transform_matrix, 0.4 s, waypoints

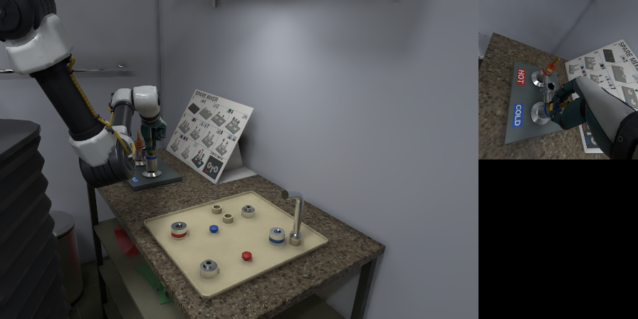R 495 -327 119, 0 0 -100, 100 -4 0, 18, tips 16 30 123, 24 62 125, 6 64 125, -10 43 56, -22 42 50. Base. Camera -626 -467 512, 92 -14 -36, -13 -99 5
matrix: 0.041 0.999 0.005 0.495 0.999 -0.041 0.001 -0.327 0.001 0.005 -1.000 0.119; gripper: 0.018; thumb: 0.016 0.030 0.123; index: 0.024 0.062 0.125; middle: 0.006 0.064 0.125; ring: -0.010 0.043 0.056; little: -0.022 0.042 0.050
base: 0.000 0.000 0.000

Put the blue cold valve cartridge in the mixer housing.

matrix: 0.282 0.959 0.005 0.495 0.959 -0.282 0.001 -0.328 0.002 0.004 -1.000 0.118; gripper: 0.004; thumb: 0.015 0.047 0.118; index: 0.023 0.055 0.123; middle: 0.006 0.054 0.121; little: -0.022 0.042 0.051
